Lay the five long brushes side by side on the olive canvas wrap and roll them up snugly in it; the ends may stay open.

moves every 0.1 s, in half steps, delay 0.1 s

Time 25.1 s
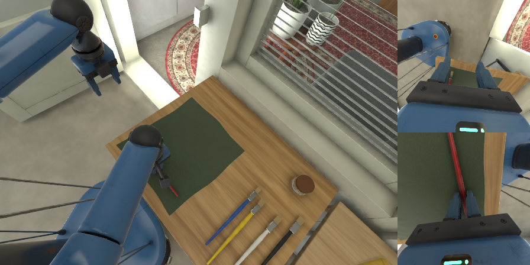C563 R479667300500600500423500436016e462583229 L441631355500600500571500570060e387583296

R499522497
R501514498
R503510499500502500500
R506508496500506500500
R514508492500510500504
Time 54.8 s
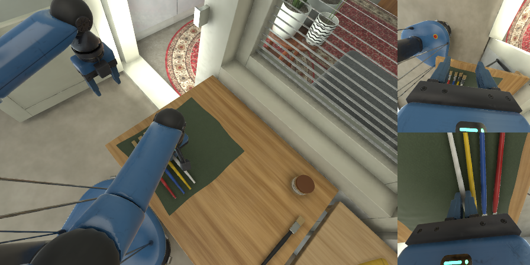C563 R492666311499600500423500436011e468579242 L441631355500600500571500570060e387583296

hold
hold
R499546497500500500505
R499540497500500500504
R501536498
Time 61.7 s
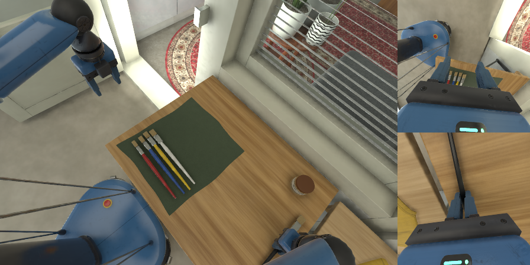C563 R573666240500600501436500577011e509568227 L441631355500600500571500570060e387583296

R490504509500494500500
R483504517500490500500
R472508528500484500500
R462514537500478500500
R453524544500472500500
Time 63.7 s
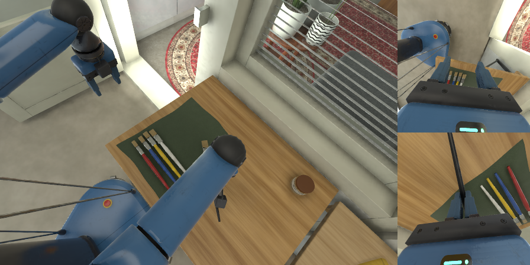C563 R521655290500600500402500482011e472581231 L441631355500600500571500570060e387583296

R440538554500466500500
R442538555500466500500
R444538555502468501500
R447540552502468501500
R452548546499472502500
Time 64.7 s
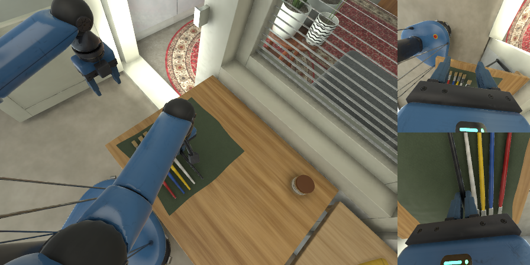C563 R497661314499600500422499437011e470578245 L441631355500600500571500570060e387583296

R499566502
R498564499
R498556499
R500550500
R500544500
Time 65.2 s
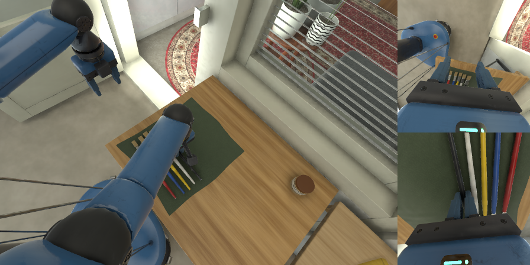C563 R497667314499600500423499437011e471577248 L441631355500600500571500570060e387583296

hold
hold
R500540500500500500504 L502540494
R502538501 L504542489500502500497
R502534501 L507546481501502498507
R501528498 L511550472501502498504
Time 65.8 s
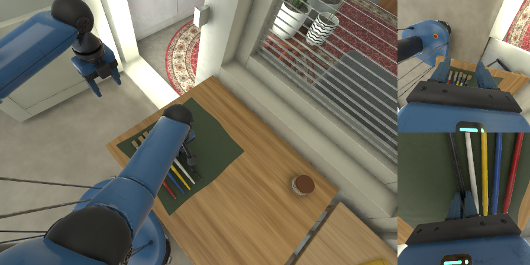C563 R497667314499600500423500437011e471577249 L442631354500600500571500570060e387583296

R499520497 L513554462500502500500
R498512499 L515558456500502500490
R496508494 L516560453498504499496
R493510484 L518560449498504499500
R488512470 L519560445500504500500
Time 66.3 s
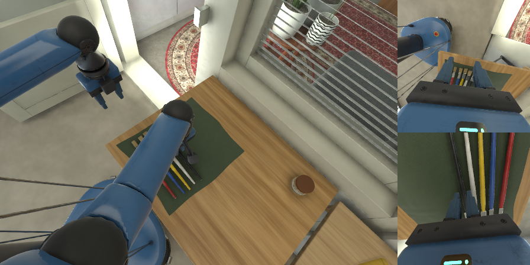C563 R496661314500600500423500437015e470578245 L445635344500600500573500568047e383583294

R483516457500500500503 L518562443500504500495
R477526448 L521564442
R476536446500500500506 L521564442498504499488
R476540446 L520566443
R476540447 L521568448498504499496
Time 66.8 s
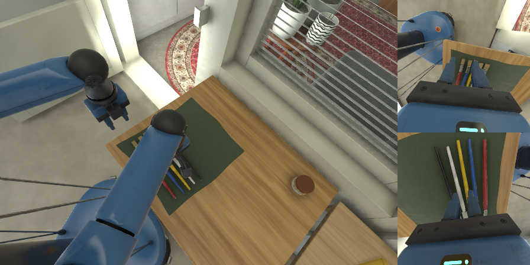C563 R492656302500600500423500437021e464582230 L451642328500600500576500566038e378582294

R476540447 L518568453
R478542446500498500505 L518568460501502498500
R478548446 L513566466
R478552446 L511564472498502499496
R480554453 L511564477
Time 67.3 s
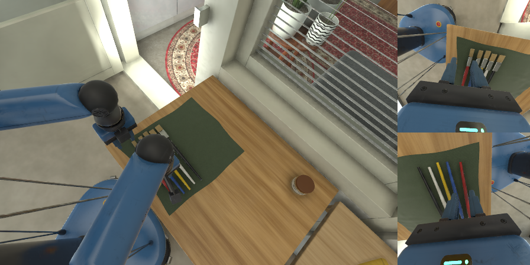C563 R485657288500600501423500436026e458583215 L456650316500600501577499564034e379583297

R484558464 L511568478
R492560477 L507572481
R496560488 L507574481
R499558497 L507572483
R500554500 L506568485500500500497
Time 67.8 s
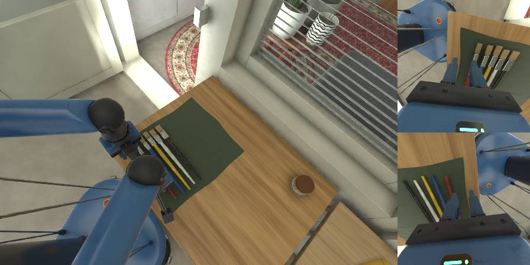C563 R482661279500600501423500436026e456583208 L458658310500600500577500563030e382583299

R500550500 L504562491500500500507
R500546500 L502554494
L501546496
hold
hold
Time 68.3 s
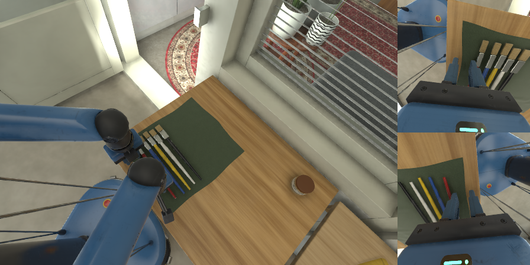C563 R482664279500600500423500436026e456583209 L459663307500600500577500563027e384583299

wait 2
R500546500500500500504 L500544500
R500550500 L500550500500500500504
R500550500 L500552500
R500550500 L500550500
R502546501 L503544503
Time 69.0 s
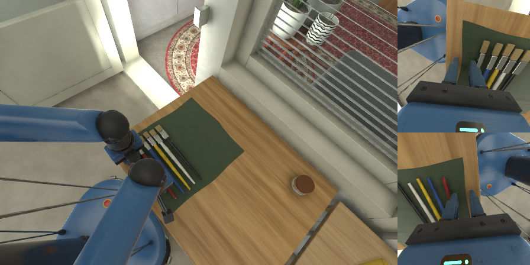C563 R482666279500600500423500436030e456583209 L459665307500600500577500563027e385583299

R503542503 L505542504500500500497
R507540505 L507542505
R510540508 L508540507
R510540508500500500503 L508540507
R506540507500500500503 L507540505500500500507
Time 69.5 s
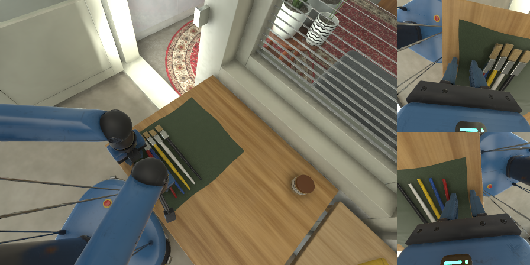C563 R483667280500600500423500436030e457583211 L461666309500600500577500563031e387583299

R503542503500500500503 L506540502
R501542503500500500497 L504542501
R502542501
L500542500
hold
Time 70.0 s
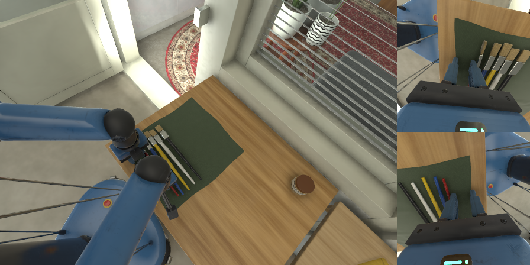C563 R484667281500600500423500436030e457583212 L462666309500600500577500563028e388583300

hold
L500540500
hold
R500540500500500500503
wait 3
R501542503500500500497 L500542500
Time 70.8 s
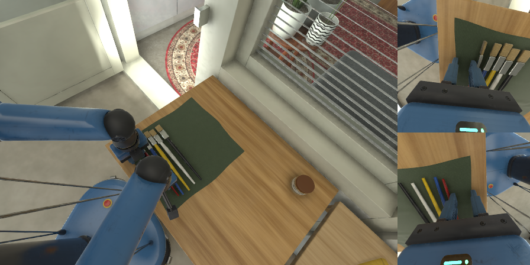C563 R484667281500600500423500436033e457583213 L462667309500600500577500563028e388583300

R505544504
L502542501
R502542501 L502544501
R500544500 L500544500
R500544500 L500544500
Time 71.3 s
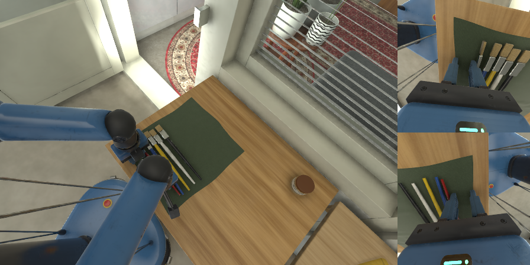C563 R485668282500600500423500436030e458583214 L462667310500600500577500563028e389583300

R500544500500500500497
L498544499500500500497
R500544500500500500497
hold
R500542500500500500497
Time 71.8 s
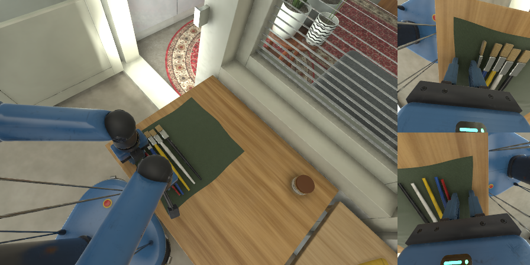C563 R485668282499600500423500436025e458583214 L462667309500600500577500563027e389583300

L499544502500500500497
R502542501500500500497
L500542500500500500497
R500544500500500500497
L500544500500500500497
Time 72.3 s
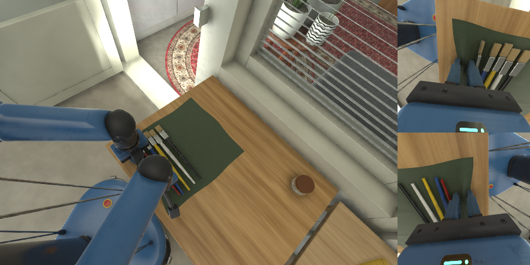C563 R485668282499600500423499436016e458583214 L462667309500600500577500563019e389583300

R500542500500500500497
L499544502500500500497
R500544500500500500497
L500542500500500500497
R500542500500500500497
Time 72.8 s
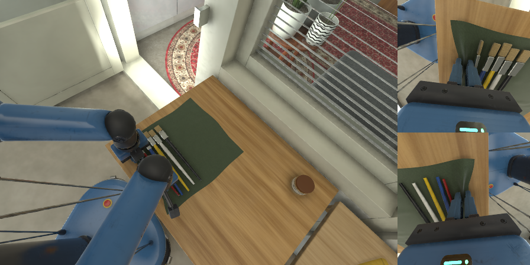C563 R485668282499600500423499436011e458583214 L462667310500600500577500563011e389583300

L499544502500500500497
R500544500500500500497
L498544499500500500497
hold
hold
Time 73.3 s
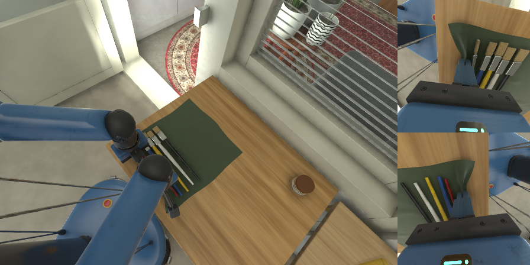C563 R485668282499600500423499436002e458583214 L462667310500600500577500563002e389583300

hold
R501542498
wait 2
R500536500 L498538499
R502530501 L499532502
R502524501 L501524503500498500500
R502520501501502498500 L503518503
R505518504 L504520506
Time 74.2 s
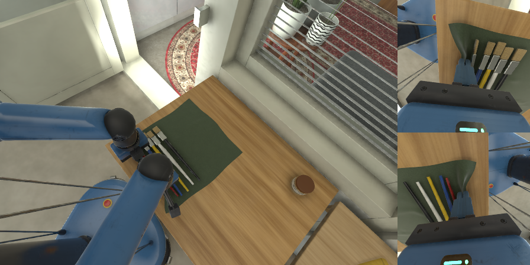C563 R485666282499600500423499436002e458583213 L462666310500600500577500564002e388584300

R508520507500500500500 L505520509
R513522511 L510522513
R516522513 L514522514
R516522513 L514522514
R515524512 L515522512
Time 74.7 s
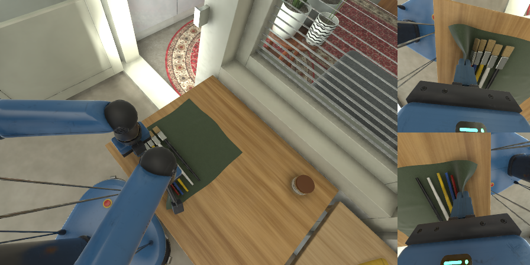C563 R488661284500600501423500437002e458583214 L465660312501600500577500564002e389583300

R515524510 L515522512
R515522510 L515522512
R515520512 L515522512
R515520512 L515522512
R513524511 L515524512
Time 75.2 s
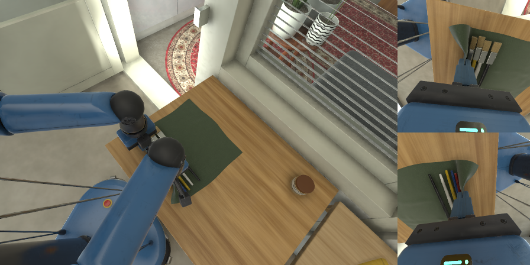C563 R492656288499600500423500437002e459583218 L469655316500600500577500564002e392583300

R513526511 L515526510
R510528508 L512530509
R507532505 L506534507
hold
L500538500
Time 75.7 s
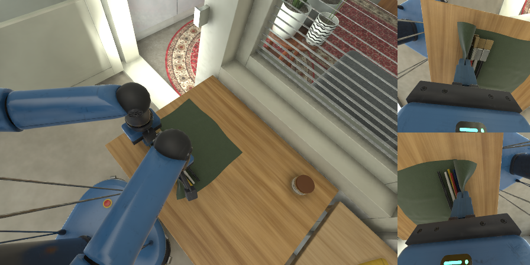C563 R495652290500600500423500437002e461583220 L472652318500600500577500564002e395583301

hold
R500540500
hold
hold
hold
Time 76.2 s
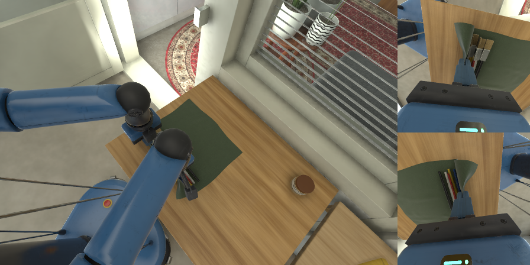C563 R495652290500600500423500437002e461583220 L472652318500600500577500564002e395583301

hold
hold
hold
hold
hold
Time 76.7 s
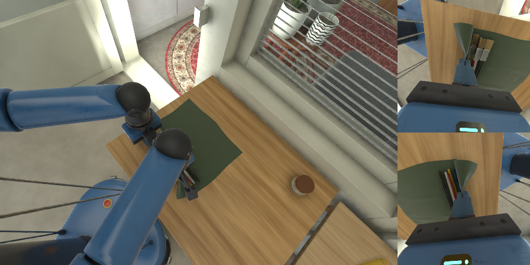C563 R495652290500600500423500437002e461583220 L472652318500600500577500564002e395583301

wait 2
R502536501497500501500 L504536501499500502500
R505532504496500505500 L507532505499500504500
R510528506495500507500 L508528507495500507500
R513524510493500508500 L512524509492500510500
R513524510492500510500 L513522511492500510500
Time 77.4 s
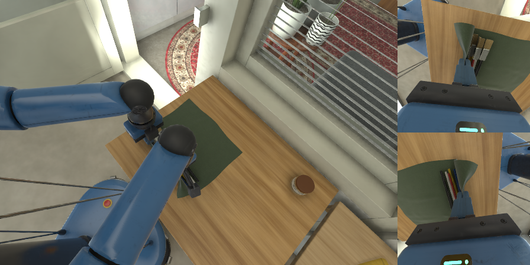C563 R496651291497600498423496437002e462583223 L473651319498600498577503564002e398583302

R513524511492500510500 L511524511492500510500
R510526508493500508500 L510528508494500509500
R506530502 L506530507496500505500
R502534501497500501500
L500538500499500502500
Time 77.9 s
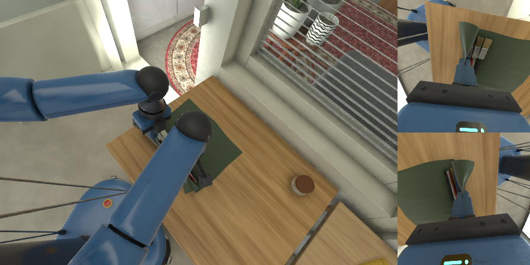C563 R499647294489599492423487437002e466582230 L476647322490599491576513564002e406582305

hold
L500538500
hold
hold
hold
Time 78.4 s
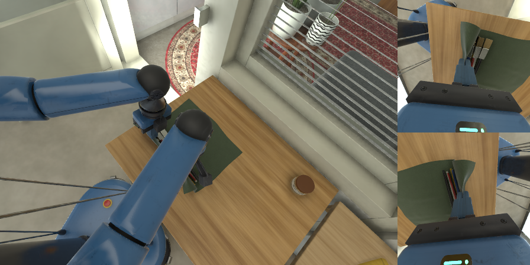C563 R499647294489599491423486437002e467582230 L476647322489599491576514563002e407582305

hold
hold
hold
hold
hold
hold
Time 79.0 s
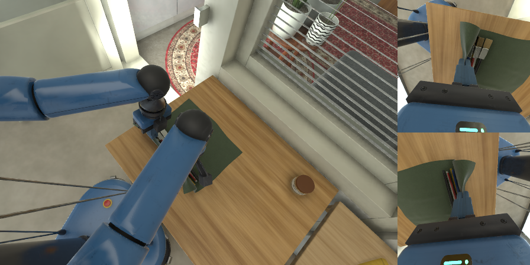C563 R499647294489599491423486437002e467582230 L476647322489599491576514563002e407582305

hold
hold
hold
hold
hold
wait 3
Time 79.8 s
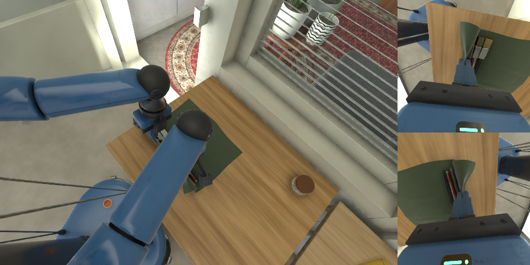C563 R499647294489599491423486437002e467582230 L476647322489599491576514563002e407582305

hold
hold
hold
hold
hold
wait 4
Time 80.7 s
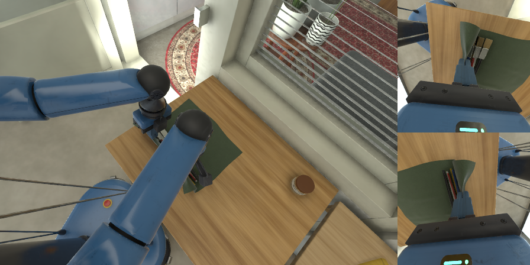C563 R499647294489599491423486437002e467582230 L476647322489599491576514563002e407582305

hold
hold
hold
hold
hold
hold
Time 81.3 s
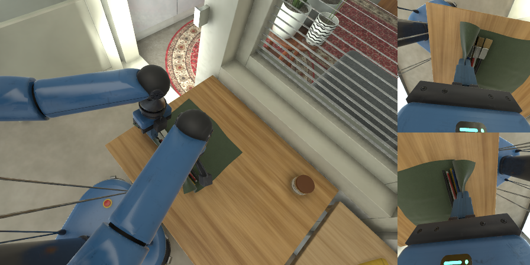C563 R499647294489599491423486437002e467582230 L476647322489599491576514563002e407582305

R500538500e499512497 L500538500e496512499
Re499524497 Le496524499
Re499532497 Le494532498
Re499534497 Le496534499
Re499536497 Le496536499
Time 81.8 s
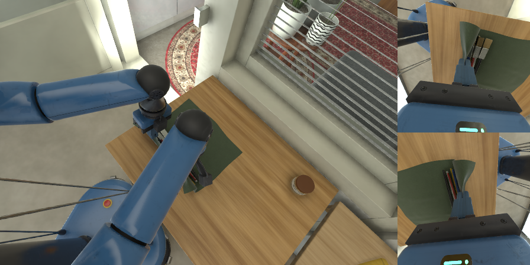C563 R499647294489599491423486437002e466586230 L476647322489599491576514564002e406586305

Re501536498 Le498536499
Re500532500 Le498532499
R500540500e500526500 L498540499e500526500
R501542498e502518501 L498542499e500518500
hold
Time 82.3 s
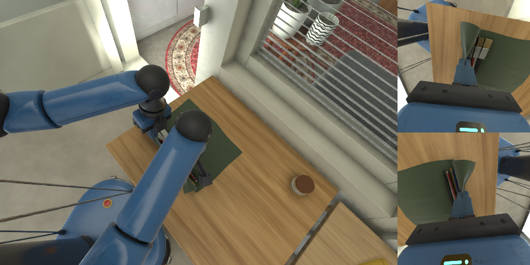C563 R499647294489599491423486437002e466595229 L476647322489599491576514564002e405595304

R500540500
hold
hold
hold
R505542504499500502500 L505540504
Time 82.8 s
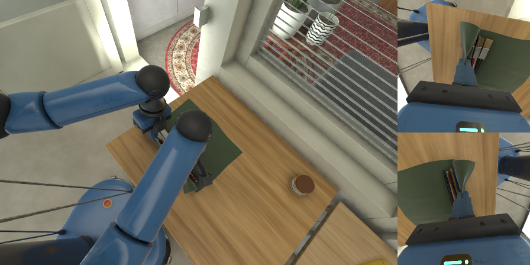C563 R499647294489599491423486437002e466596230 L476647322489599491576514563002e406596304

R510544508499500504500 L511542511499500504500
R518546514496500505500 L518544515495500507500
R525548518493500506500 L524546520493500506500
R527550519493500508500 L525548523495500507500
R525552518495500507500 L524548520495500507500
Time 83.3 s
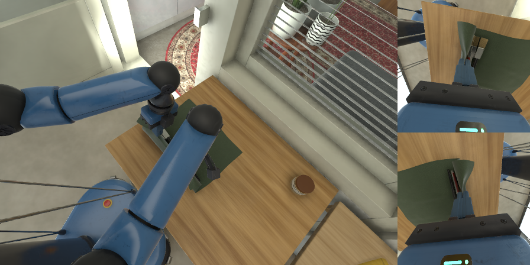C563 R503649297485598488424480438002e470595235 L481648325485598487575519563002e412595307

R521554517496500505500 L521550517495500507500
R518556514496500505500 L519554516496500505500
R518560514496500505500 L518560515496500505500
R518562514496500505500 L516564513496500505500
R515562512496500505500 L515564512499500504500
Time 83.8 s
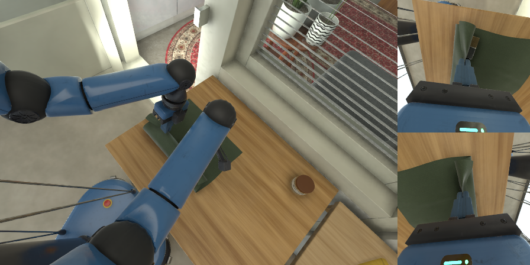C563 R509654301479596483426473439002e477591245 L487652330480596483574527562002e423591312

R511562511497500503500 L513564511499500504500
R507564505497500503500 L508562507497500503500
R506564502 L504560506497500503500
R504564501497500501500 L504562506499500504500
R502564501497500503500 L503562503499500504500
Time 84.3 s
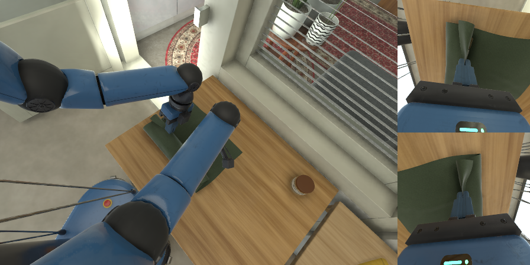C563 R511660304476595481427469440002e482588251 L489659332476595480573531561002e431587316

R503564499497500503500 L503560503
R503562499 L502558505497500501500
R502556501499500502500 L500554504
R500550500 L499550502499500502500
hold
